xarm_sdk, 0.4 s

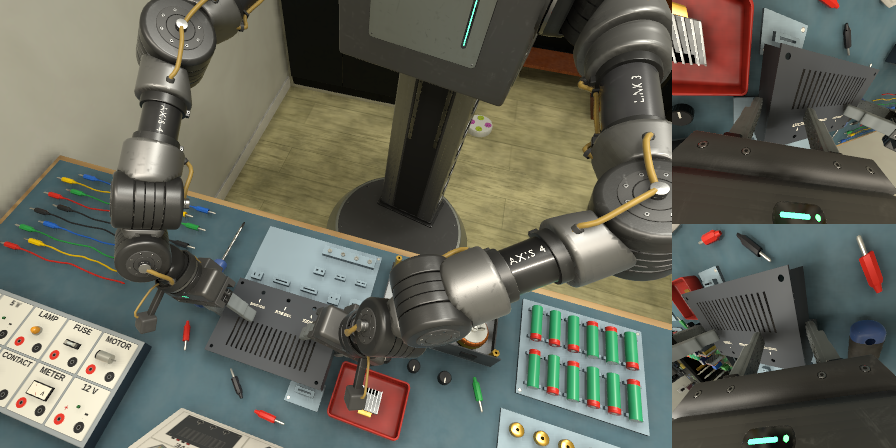R 674 -81 52, -10 45 -89, 19 -87 -46, 59. L 642 85 55, 10 -47 -88, 17 -86 48, 58. Base. Camera 777 200 719, -45 -28 -85, -50 86 -2
right.set_servo_cartesian([674.4, -81.0, 51.7, -152.5, -0.2, 12.2])
right.set_gripper_position(454)
left.set_servo_cartesian([641.9, 84.6, 55.0, 151.5, -0.4, 11.2])
left.set_gripper_position(452)
base.move(0.0, 0.0, 0.0)

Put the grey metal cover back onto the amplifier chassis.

right.set_servo_cartesian([669.7, -65.9, 59.5, -149.4, -0.2, 13.5])
right.set_gripper_position(425)
left.set_servo_cartesian([642.9, 68.5, 64.9, 148.3, -0.7, 10.3])
left.set_gripper_position(423)
